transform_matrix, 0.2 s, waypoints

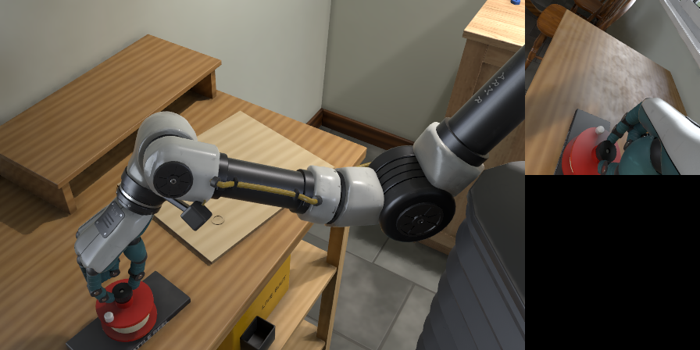R 566 -178 906, 0 0 -100, 88 48 0, 11, tips 13 29 125, 16 65 125, 7 45 69, -9 41 62, -21 39 57. Camera 433 301 1548, -9 -73 -68, -99 12 1
matrix: -0.478 0.878 -0.002 0.566 0.878 0.478 0.002 -0.178 0.003 -0.001 -1.000 0.906; gripper: 0.011; thumb: 0.013 0.029 0.125; index: 0.016 0.065 0.125; middle: 0.007 0.045 0.069; ring: -0.009 0.041 0.062; little: -0.021 0.039 0.057

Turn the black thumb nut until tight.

matrix: -0.477 0.879 -0.002 0.566 0.879 0.477 0.002 -0.178 0.003 -0.001 -1.000 0.907; gripper: 0.017; thumb: 0.015 0.024 0.125; index: 0.015 0.070 0.125; middle: 0.007 0.045 0.068
